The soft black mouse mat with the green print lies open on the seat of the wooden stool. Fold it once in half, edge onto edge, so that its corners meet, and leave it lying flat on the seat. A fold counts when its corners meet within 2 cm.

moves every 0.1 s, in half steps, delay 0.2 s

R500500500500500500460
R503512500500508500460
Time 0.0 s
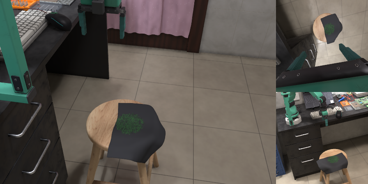C539 R474606450500600500599500484110

R506528497500522500460
R508546497500534500460
R510554495500542500500
R511558497500544500500
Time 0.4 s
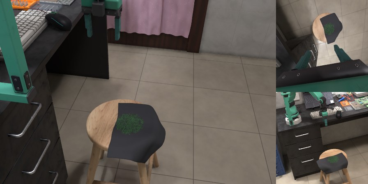C539 R474610450500600500597500475059

R513560495500544500500
R513562495500544500500
R513564495500544500500
R511566497500544500500
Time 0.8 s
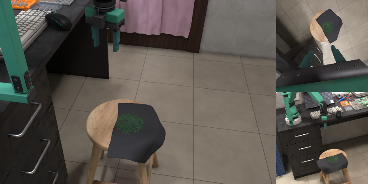C539 R476620449500600500588500452060

R511568497501544499500
R511570497501544499500
R511572494500544500500
R513574495500544500500
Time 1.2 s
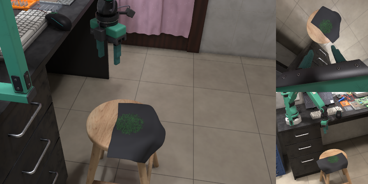C539 R478631449500600500573500432060

R513576495500544500500
R511580497500544500500
R511582497500544500500
R510586495500544500500
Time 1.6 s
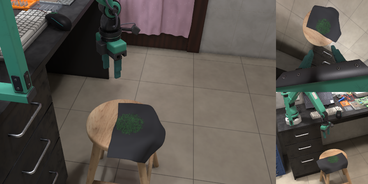C539 R480643448500600500554500416060

R513590495501544499500
R513594495501544499500
R511598497501544499500
R511602497500544500500
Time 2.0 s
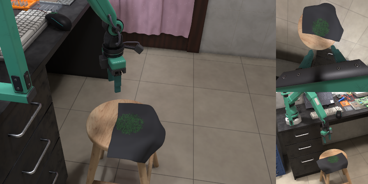C539 R482657447500600500531500405060

R510608495500544500500
R510612495500542500500
R510612495501538499500
R508600497501532499500
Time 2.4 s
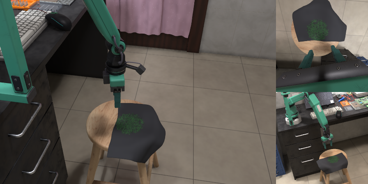C539 R484675446500600500507500400060

R506586497500526500500
R504562498500518500500
hold
hold
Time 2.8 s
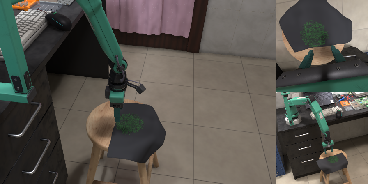C539 R485689446500600500491500400060

hold
R500502500
hold
R500506500
R501524501
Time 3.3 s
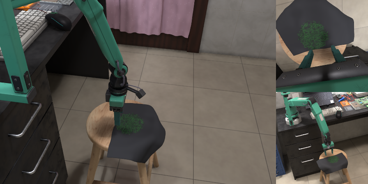C539 R485691446500600500489500401060

R501544501
R501554501
R501554501
R501544501
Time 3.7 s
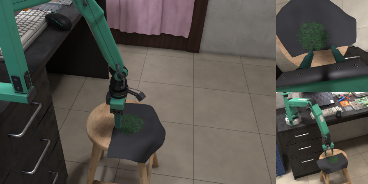C539 R485697446500600500489500401060

R500532500
R500518500
hold
R500504500
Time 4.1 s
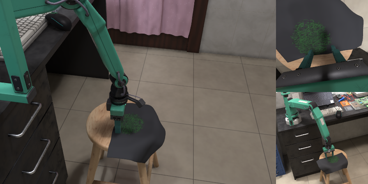C539 R485703446500600500489500401060

hold
hold
hold
R500502500
R500504500
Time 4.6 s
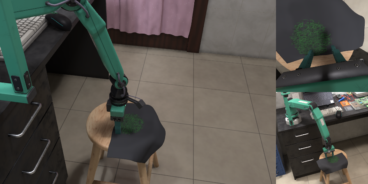C539 R485703446500600500489500401060

hold
R500504500
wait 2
R483504498
R464504497
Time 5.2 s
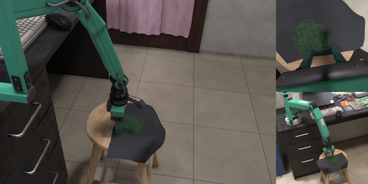C539 R486703446500600500489500401060

R442504499
R429504498
R421504498
R419504497
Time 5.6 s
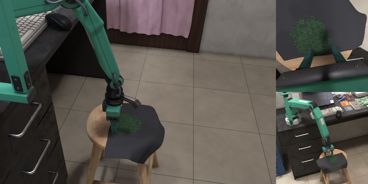C539 R479703446500600500490500401060

R423504498
R435500498
R460486499
R487468505500500500500
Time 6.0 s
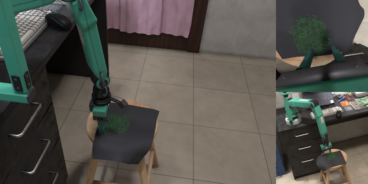C539 R467703446500600500490500401060

R517454526
R535450548
R556458575
R571470591499500501500
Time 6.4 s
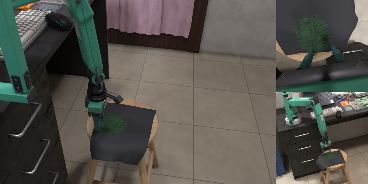C539 R467698449500600500490500401060

R581482595496500504500
R585490591495500509500
R580494578493500510500
R570496563495500509500
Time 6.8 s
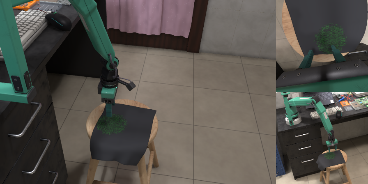C539 R480694464498600499490498401060

R546498539
R525500520497500503500
hold
R503500503500500500500
